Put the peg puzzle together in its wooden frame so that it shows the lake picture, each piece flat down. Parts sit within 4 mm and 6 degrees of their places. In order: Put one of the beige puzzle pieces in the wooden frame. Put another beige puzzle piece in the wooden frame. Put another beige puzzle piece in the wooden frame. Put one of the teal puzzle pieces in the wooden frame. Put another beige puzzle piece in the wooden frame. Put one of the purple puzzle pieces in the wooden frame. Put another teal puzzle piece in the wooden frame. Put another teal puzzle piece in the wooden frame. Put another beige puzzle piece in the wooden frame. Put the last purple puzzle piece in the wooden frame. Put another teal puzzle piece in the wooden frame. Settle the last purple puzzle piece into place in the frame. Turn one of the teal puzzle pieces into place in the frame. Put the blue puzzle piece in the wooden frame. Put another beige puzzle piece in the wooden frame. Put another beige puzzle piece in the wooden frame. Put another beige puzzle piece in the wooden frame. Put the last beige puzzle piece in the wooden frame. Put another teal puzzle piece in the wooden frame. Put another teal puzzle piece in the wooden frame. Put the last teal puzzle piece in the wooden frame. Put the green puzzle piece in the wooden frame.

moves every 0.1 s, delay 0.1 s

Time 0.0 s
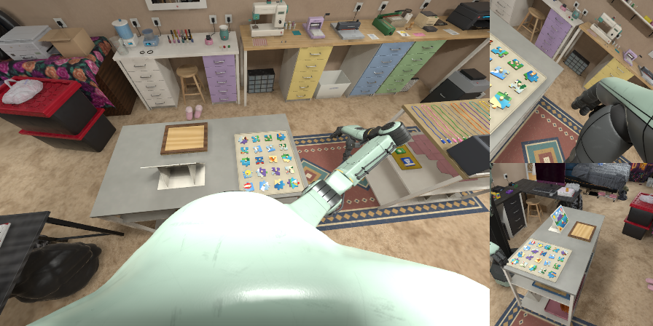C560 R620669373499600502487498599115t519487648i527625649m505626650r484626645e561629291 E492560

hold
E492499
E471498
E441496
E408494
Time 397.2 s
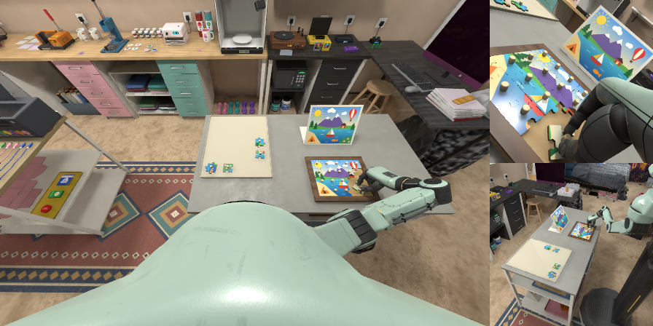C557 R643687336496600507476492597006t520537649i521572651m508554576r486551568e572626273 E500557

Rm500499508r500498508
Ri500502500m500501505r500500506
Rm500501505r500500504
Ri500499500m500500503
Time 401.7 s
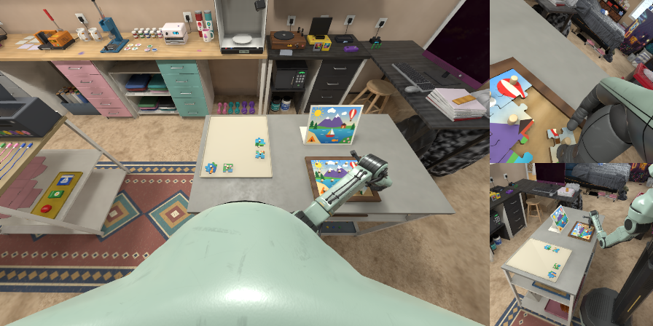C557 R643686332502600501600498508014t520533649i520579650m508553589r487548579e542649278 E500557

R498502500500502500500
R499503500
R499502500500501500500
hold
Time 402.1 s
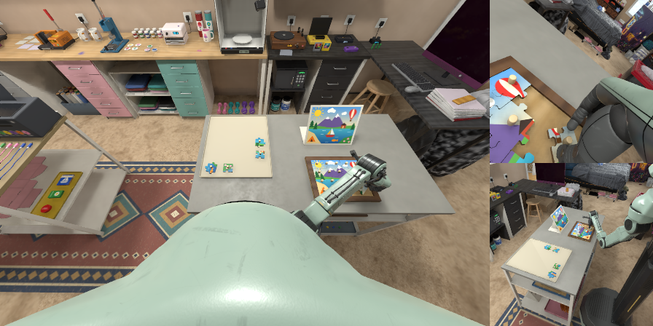C557 R643687332501600501600498506014t520533649i520579650m508553589r487548579e542649278 E500557

hold
R498500499
R498500498499500499500
R498500497
R498500498
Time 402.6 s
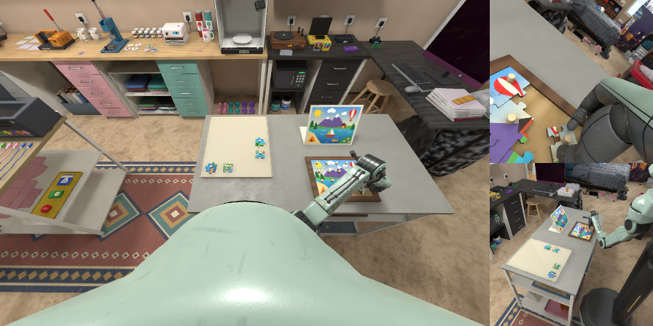C557 R643687331502600500600498506014t520533649i520579650m508553589r487548579e541649277 E500557

hold
hold
R499501500t500502500i500498500
Rt500505500i501495500
hold
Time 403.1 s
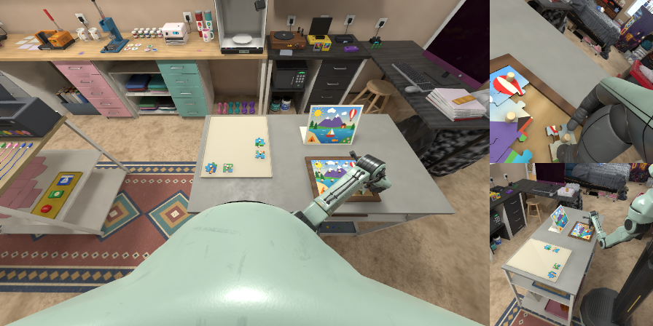C557 R643687330502600500600498506011t520535649i521577650m508553590r487548579e541650277 E500557

R499500500501500500500t500504500i501495500
Rt500504500i500495500
R499500500500500500500t500504500i500495500
Rt499504500i500495500
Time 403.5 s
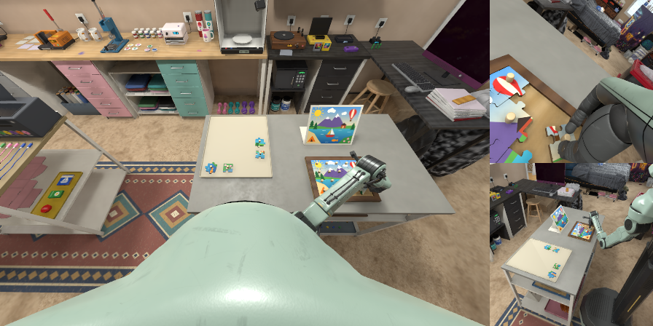C557 R643687330502600501600498506003t520540649i521571650m508553590r487548579e541650277 E500557

Rt500504500i501495500
R499497500t500501500i500498500
R499494500t501505498i501495498m500500499r500500499
R499492500500499500500t501510496i501491496m500499496r500500497
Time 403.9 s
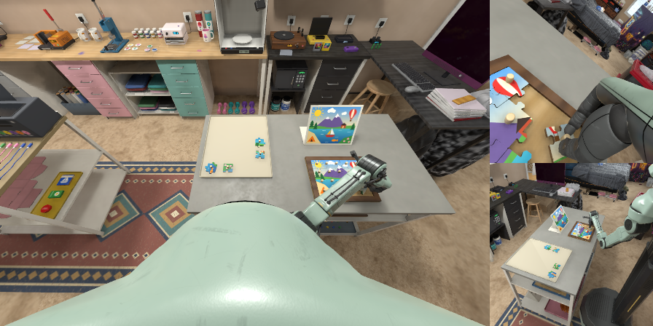C557 R643685331502600501600498506000t520541649i522569651m508553589r487548579e541649277 E500557

R499492500500498500500t501513496i502488496r500500496
R500494502500495500500i502488496m500500496
R500497505500491500500m500500496r500500497
R501498511500487500500m500500496r500500497
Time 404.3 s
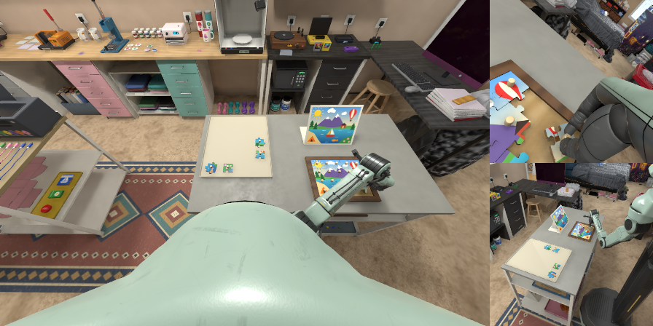C557 R644683332502600501599498514000t519543648i522568650m508552584r487548575e543649277 E500557

R503499516500485500500t502511497m500500496r500500497
R505499519500483500500m500500496r500501497
R505499520500482500500m500500496r500501497
R504499519501483500500
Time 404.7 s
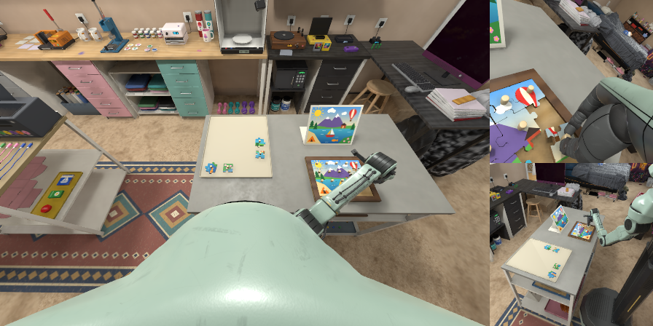C557 R646682340501600501592498538000t519543648i522568650m508552579r487549571e547645279 E500557

R504500518501483500500m500501497r500501497
R503502517501483499500
R503502515501485499500
R502503512500488500500m500501499r500502499
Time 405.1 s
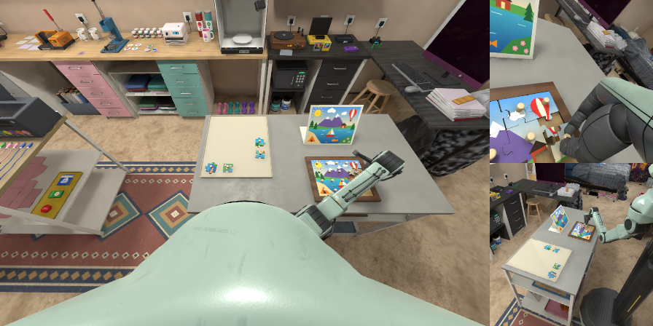C557 R649683348501600502580498560000t519543648i522568650m508553576r486550568e552641281 E500557

R502502510500490500500
R501503507501492500500
R500502506501494500500
R499501505500495500500
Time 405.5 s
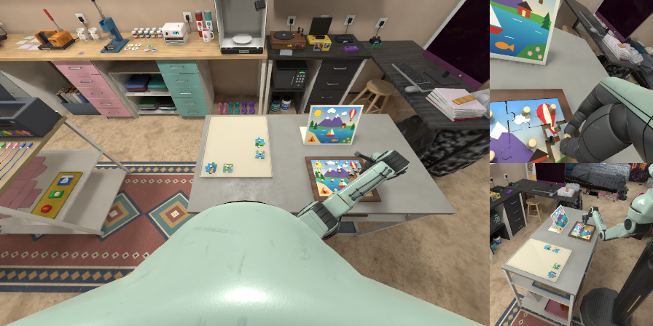C557 R650683352501600502572498569000t519543648i522568650m508554576r486552568e555638282 E500557

R499501504500496500500
R500501503501497500500
R500501502501497499500
hold
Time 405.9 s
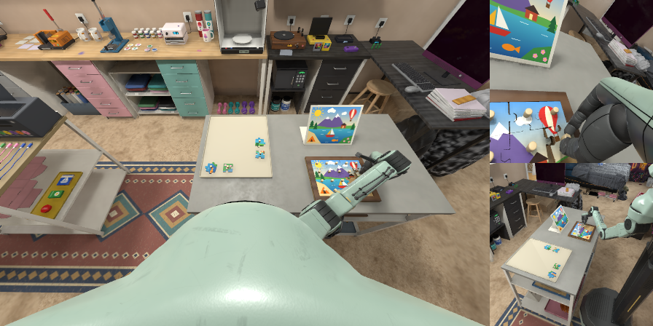C557 R650684354501600502568498573000t519543648i522568650m508554576r486552568e556637283 E500557

R498500501500499500500
R498500501500499500500t503511497
hold
hold
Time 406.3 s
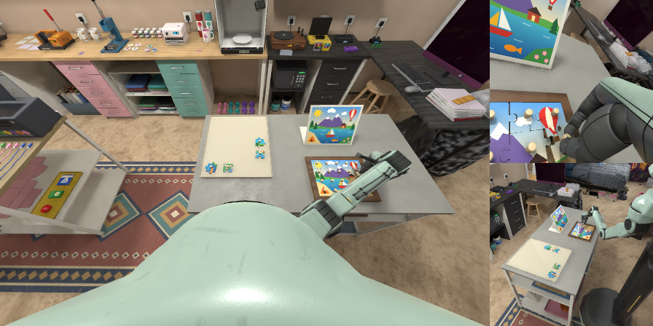C557 R650684354501600502567498574000t520543648i522568650m508554576r486552568e556637283 E500557

hold
R498501500500501500500
R498502500500503500500
R498502500501503499500
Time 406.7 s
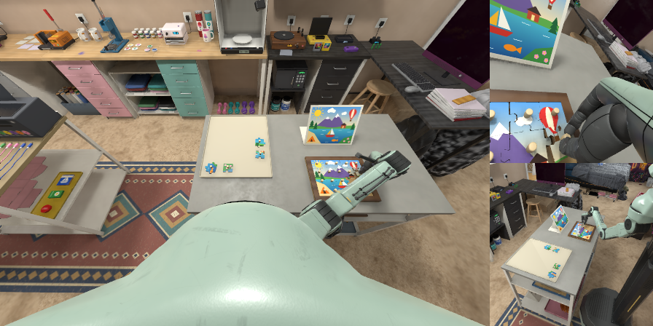C557 R650684354501600502569498573000t520543648i522568650m508554576r486552568e556637283 E500557

R498501500501504499500
R498501499501505499500
R498501499501504499500
R498502499501503499500
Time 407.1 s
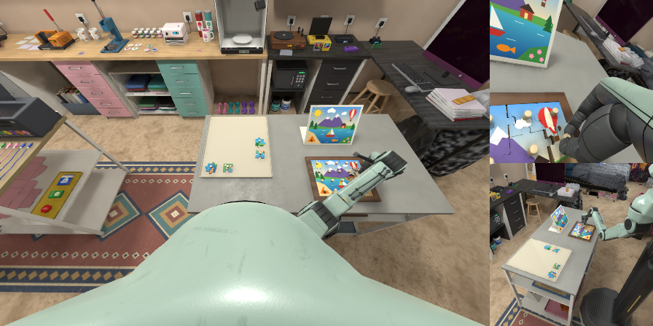C557 R650685354503600504573495568000t520543648i522568650m508554576r486552568e554639282 E500557

hold
R499501500500501500500
R499500500500501500500
R498500500500501499500
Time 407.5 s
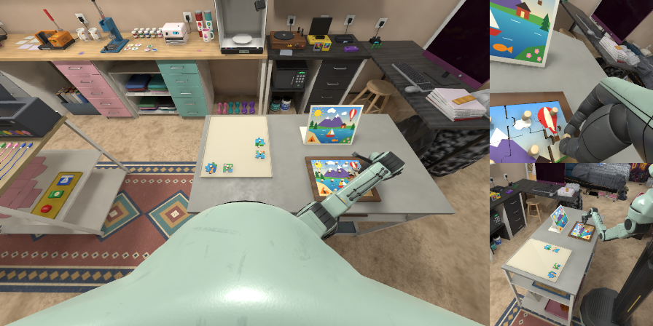C557 R650685354503600505574495567000t520543648i522568650m508554576r486552568e553639282 E500557

hold
hold
hold
R499501500
R499501500500499500500
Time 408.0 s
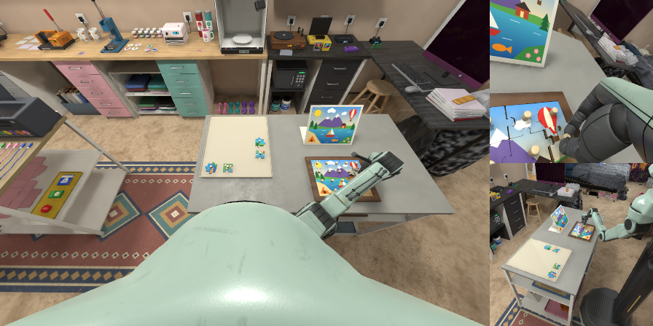C557 R650685354504600505575494566000t520543648i522568650m508554576r486552568e553640282 E500557

R499500500500498500500
R499500500
R499501500
R499502500
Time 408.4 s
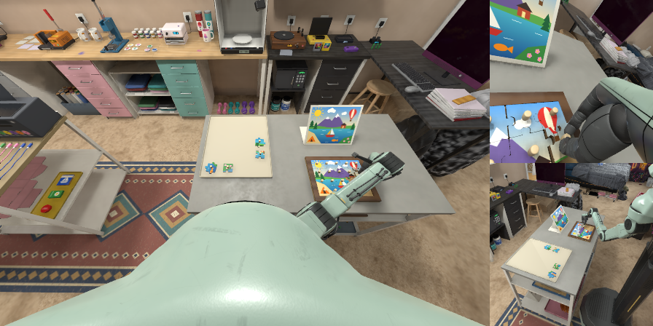C557 R650685354503600505574494567000t520543648i522568650m508554576r486552568e553640282 E500557

hold
R498502499
R498502499
R498502500
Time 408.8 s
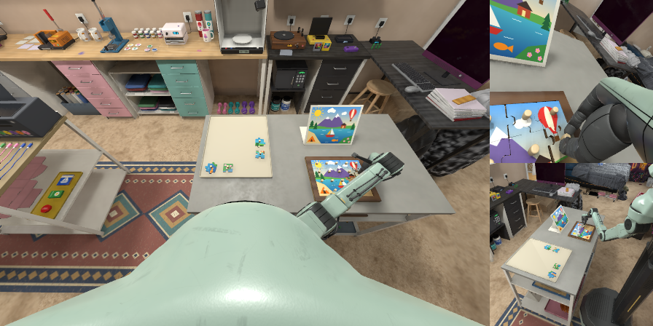C557 R650686354503600505574494567000t520543648i522568650m508554576r486552568e553640282 E500557

hold
R498502500
hold
R499502500
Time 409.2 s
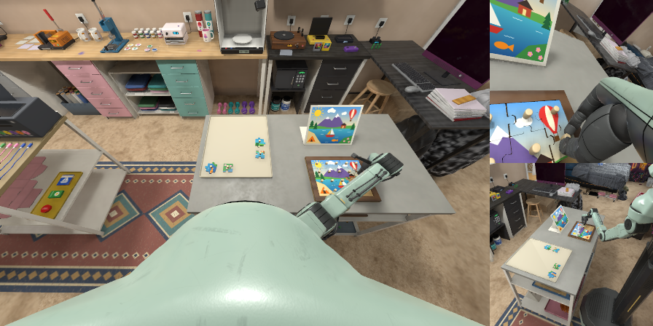C557 R650687354503600505574494567000t520543648i522568650m508554576r486552568e553640282 E500557

hold
R499502500
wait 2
Rt502506498i501494498
Rt499500500i500499500
Rt500499500i500501500
hold
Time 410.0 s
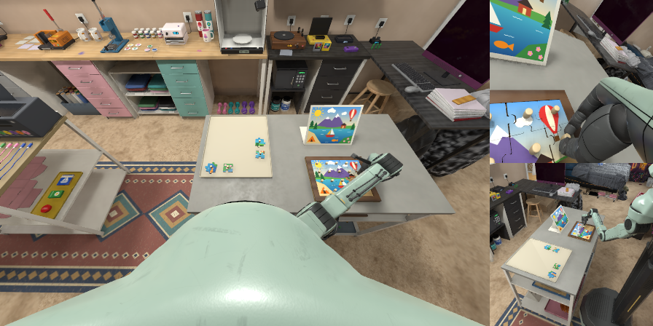C557 R651687354504600505574494567001t520542649i522569650m508554576r486552568e553640282 E500557

Rt500499500i500501500
Ri500501500
Rt500495500i499505500m500500501r500500501
Rt500490500i498510500m500501504r500498505
Rt500489500i499508500m500498508r500497508
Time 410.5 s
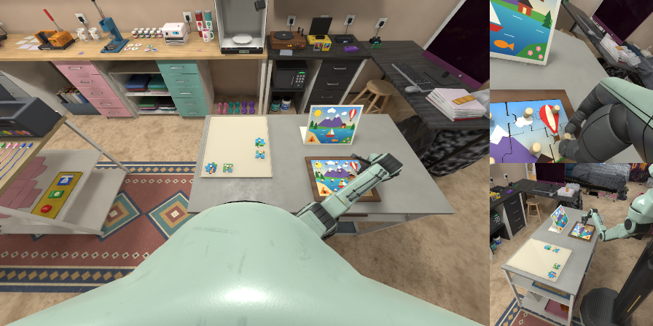C557 R651687354503600505574494567008t520537648i521574650m508555577r487551569e553640282 E500557

Rt500490500m500498509r500497508
Rm500499507r500499506
Rr500500504
Rm499500503
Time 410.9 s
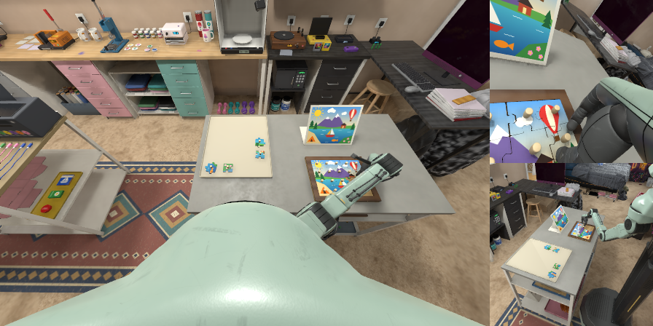C557 R651687354503600505574494567018t519529648i521579650m508553587r487549579e553640282 E500557

Rt500499500
R498500500t500501501m500500502r500500501
hold
Rt500502501m500500501
Rt500503500
R499499500
R499497500t500503499
R499493500
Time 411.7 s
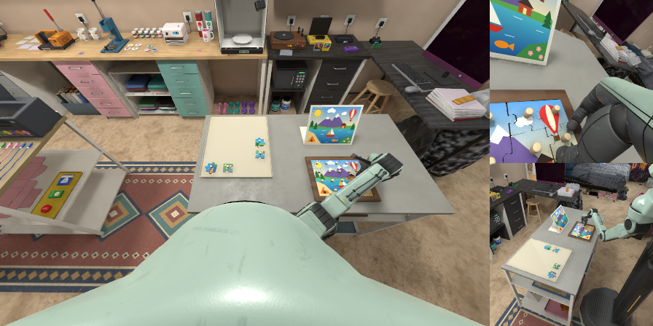C557 R650687354503600505574494567015t519531649i521579650m508552589r487549580e553640282 E500557

R498491500
R498489500
R498486500
R495485500
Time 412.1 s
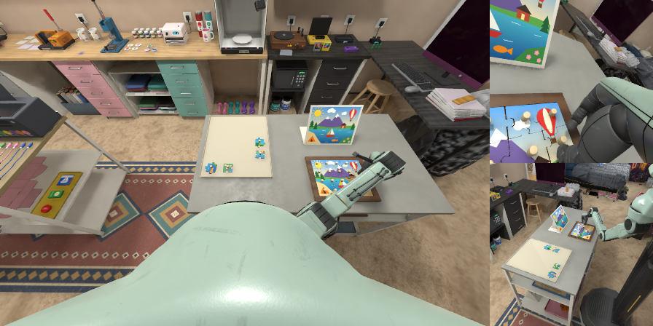C557 R650682354504600505574494567014t520533648i521579650m508552589r487549580e554639282 E500557

R489487500
R477491500499501501500
R463495501
R454499501
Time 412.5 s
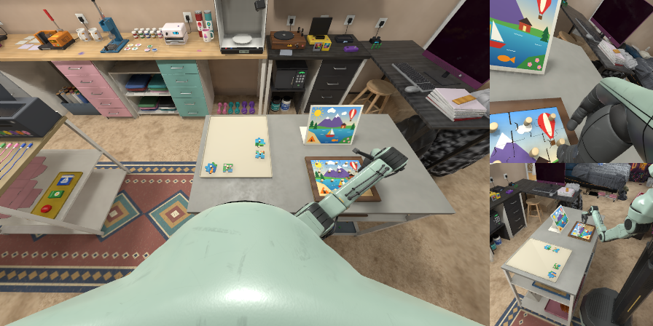C557 R643677354503600504574495567014t520533648i521579650m508552589r487549580e548644281 E500557

R451501501
R450501501
R450501501499500501500
R450501502
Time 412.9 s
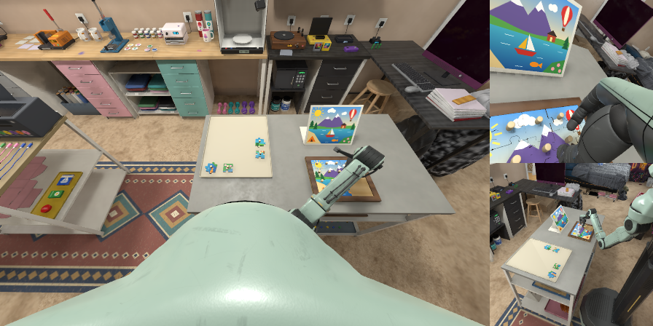C557 R623676354504600504574494566014t520533648i521579650m508552589r487549580e535652278 E500557

R451501503499501501500
R451501503
R451501503
R452501503
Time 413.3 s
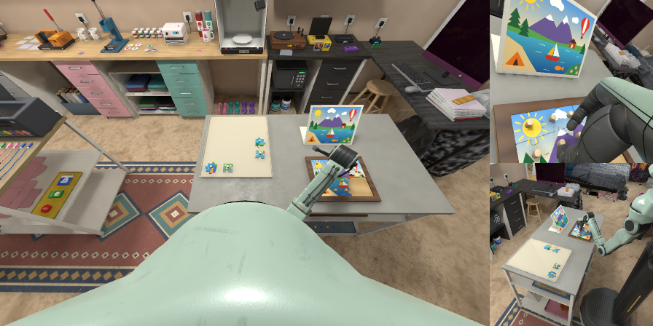C557 R602676355503600504575495566014t520533648i521579650m508552589r487549580e523658274 E500557

R451501503499500502500
R450501503
R451501504
R451502507499501501500
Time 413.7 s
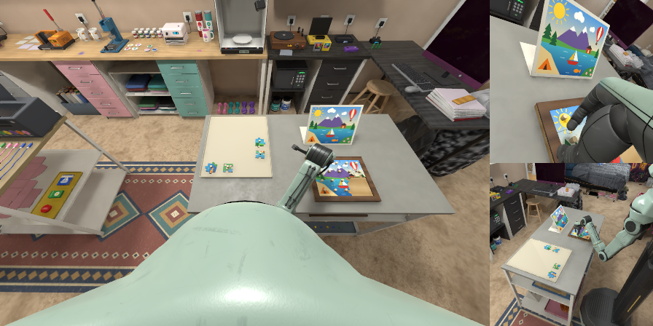C557 R581676356502600504576496565014t520533648i521579650m508552589r487549580e513661270 E500557

R452502511
R453503516
R454504520
R456503522499500501500
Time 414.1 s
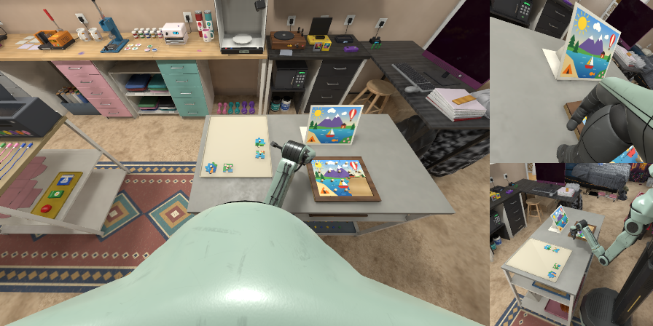C557 R560676361502600503576496565014t520533648i521579650m508552589r487549580e506662270 E500557

R458502524
R459502525
R459503527
R460504527500501501500
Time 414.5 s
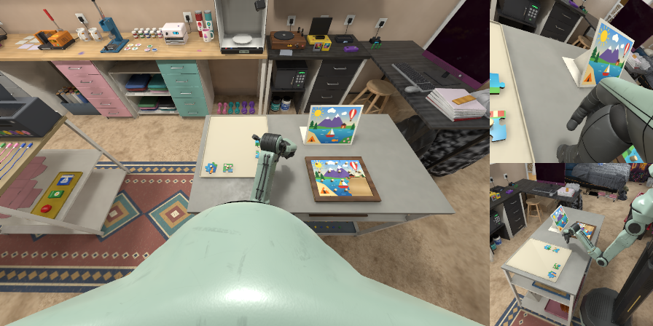C557 R542677371502600502576497564014t520533648i521579650m508552589r487549580e501661277 E500557

R462505526
R466506524
R472507520
R481510514500500501500
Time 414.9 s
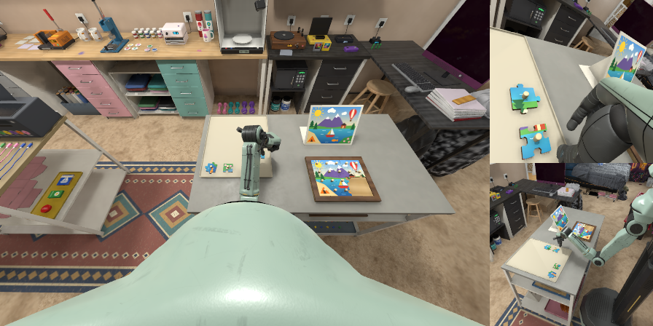C557 R526679382501600502577498564014t520533648i521579650m508552589r487549580e497658284 E500557

R490513508
R495515503
R498514500
R499511500
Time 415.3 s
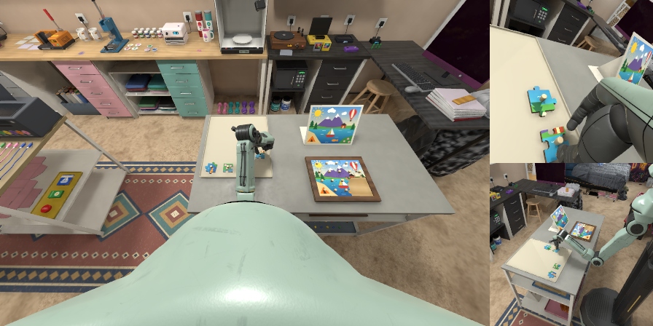C557 R522684385500600501577499563014t520533648i521579650m508552589r487549580e496658284 E500557

R499509500
R499508500
R499507500
hold
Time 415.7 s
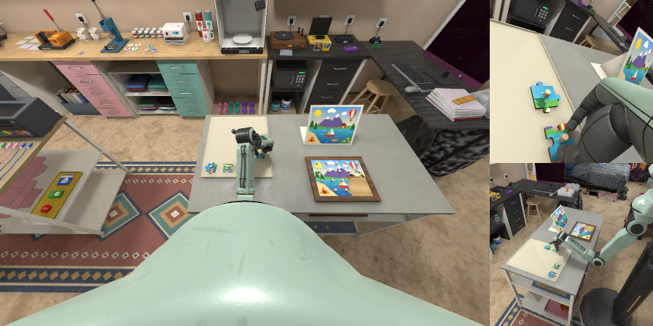C557 R522688385500600502577499564014t520533648i521579650m508552589r487549580e496659282 E500557

R499502500
hold
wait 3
R499502500
hold
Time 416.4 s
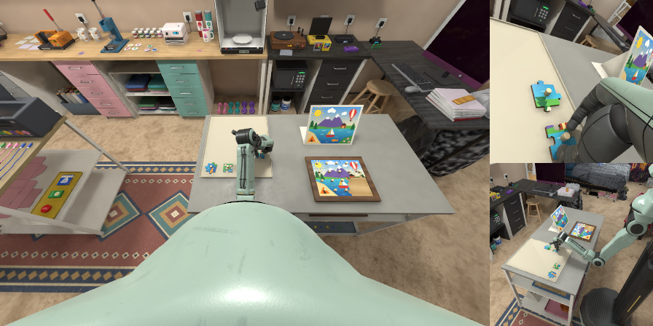C557 R522688385500600502577499564014t520533648i521579650m508552589r487549580e496659282 E500557

hold
hold
R500502502t500502500i500496500
R501503503499501499500t500504500i500494500
hold
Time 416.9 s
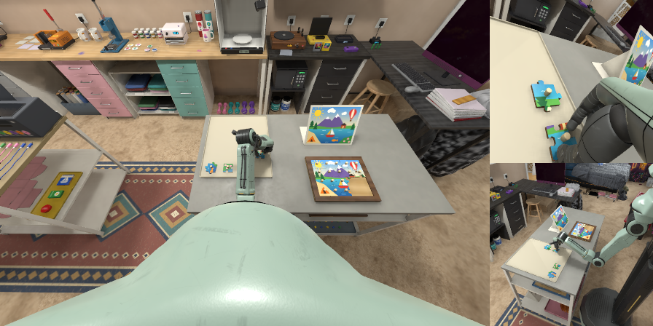C557 R523689386501600501578499563010t520535648i521576650m508552589r487549580e496659283 E500557

Rt500503500i501494500
R499501501t500503500i501494500
Rt500503500i501494500
Rt500504500i501494500
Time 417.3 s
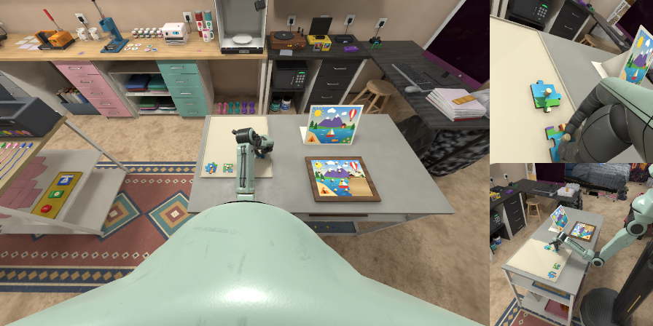C557 R523689386501600501578499563003t520539648i522569651m508552589r487549580e496658283 E500557

Rt500504500i501494500
R499498500t500501500i500497499
R499494500t501505498i501493497m500500498r500500498
R499490501t501511496i502489495m500500496r500500496
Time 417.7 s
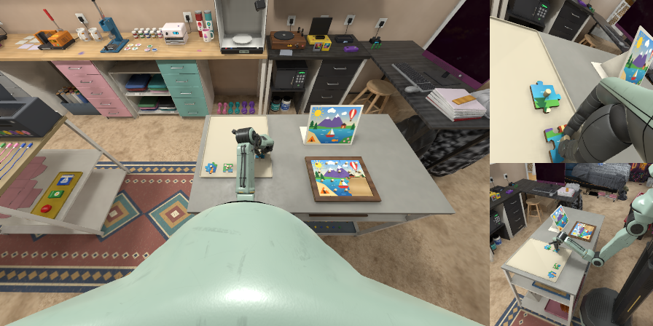C557 R523687386501600501578498563001t520539649i522566650m508552589r487549579e496658284 E500557

R499487500t501513496i502488495
R503485495500499500500m500500496r500500496
R509484489m500500496r500500497
R520487480500499500500t502512497m500500496r500500497
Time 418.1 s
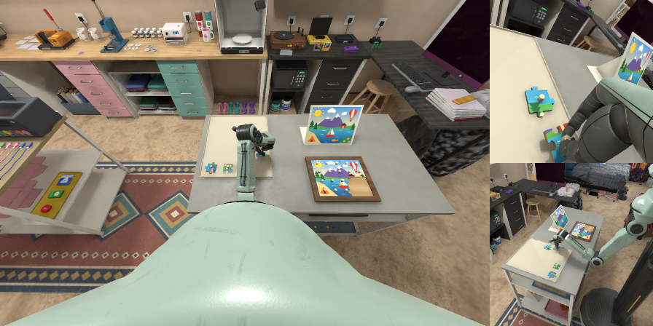C557 R525681383501600501577498564000t519540648i522565650m508553583r487549574e497658284 E500557

R528491472500499500500i502489496m500500496r500501497
R532495469500498500500
R534497469m500500496r500501497
R535497469
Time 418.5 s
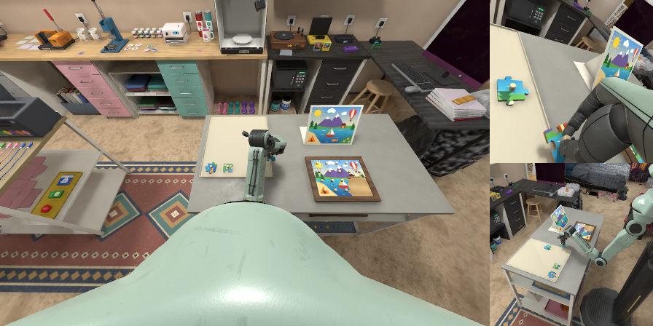C557 R539677371501600502576498565000t519541648i522565650m508553579r487550571e501661275 E500557

R536498470499499500500m500501497r500501497
R537498471
R537499473
R538499475500499499500
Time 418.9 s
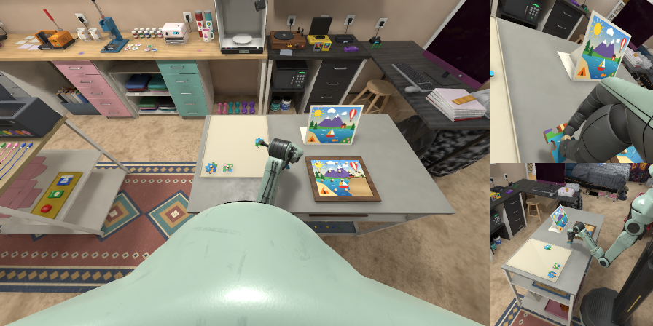C557 R556676358500600502575499566000t519541648i522565650m508554576r486551568e505663268 E500557

R539500477
R541501482
R544501487499499499500
R545501490
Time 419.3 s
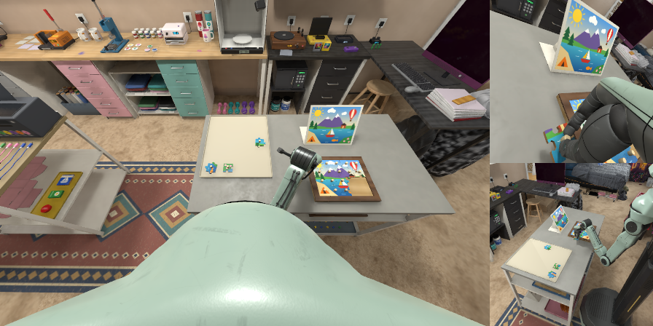C557 R575676350501600501574499568000t519541648i522565650m508554576r486551568e511663267 E500557

R545501492500499500500
R545501492
R545500493500499499500t503512496r500501499
R545501494
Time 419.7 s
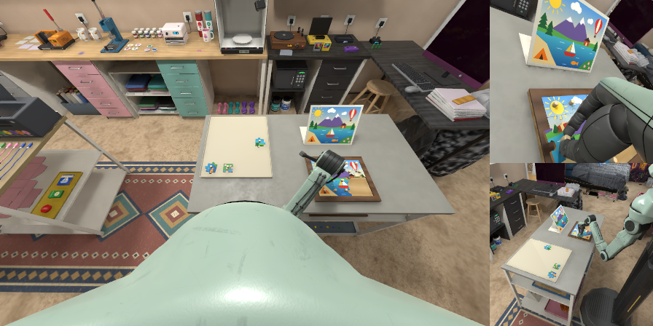C557 R596676346500600501572499569000t519541648i522565650m508554576r486551568e521660270 E500557

R545502494
R545501494500499499500
R545501494
R544502495
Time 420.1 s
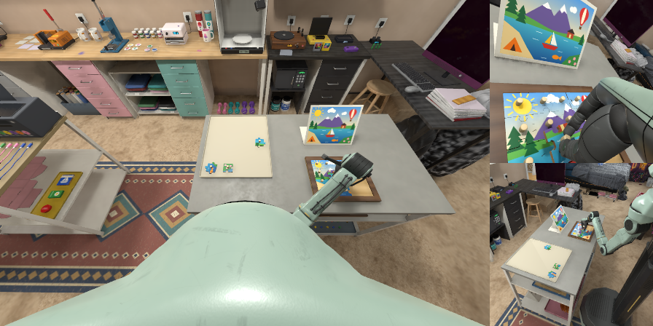C557 R616676343500600501571499570000t520541648i522565650m508554576r486552567e533655273 E500557

R541503496501499499500
R535503497
R528503497
R520504498500499499500
